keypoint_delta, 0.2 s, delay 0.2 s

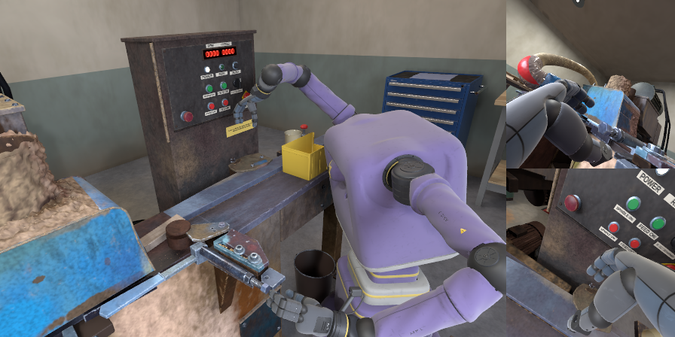R -41 338 1144, -9 99 -10, -72 0 69, 66, tips 17 -1 106, 26 81 107, 7 81 107. L 39 571 526, -76 1 65, 56 52 64, 61, tips 17 -2 105, 26 -79 106, 7 -79 106. Camera 1496, -2 42 91, 100 5 0

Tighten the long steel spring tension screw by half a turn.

R500500500503500497497500503 L499499502497498497502502503t500500500i500499500m500499500
